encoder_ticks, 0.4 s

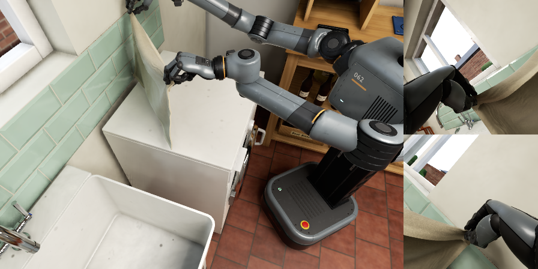R joints 43 70 7 56 68 -42 -16, 679 -716 339, 68 -16 -72, 70 -17 69, 0, tips 16 34 123, 24 51 125, 6 50 125, -14 43 56. L joints 103 16 -84 71 18 -49 93, 682 -270 339, 65 -31 -69, -63 29 -72, 0, tips 16 -34 123, 24 -50 125, 6 -50 124, -14 -42 56. Torso joints 598. Camera 832 294 825, -24 -55 -80, -91 42 -2
2542,2849,2127,2684,2819,1575,1868,0,16,34,123,24,51,125,6,50,125,-14,43,56,3223,2229,1093,2857,2258,1493,3110,0,16,-34,123,24,-50,125,6,-50,124,-14,-42,56,598

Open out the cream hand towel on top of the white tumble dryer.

2540,2847,2128,2685,2819,1580,1866,0,20,63,110,23,32,117,6,36,116,-13,42,57,3221,2229,1094,2858,2251,1493,3113,0,21,-65,110,23,-32,116,6,-36,116,-13,-43,56,598
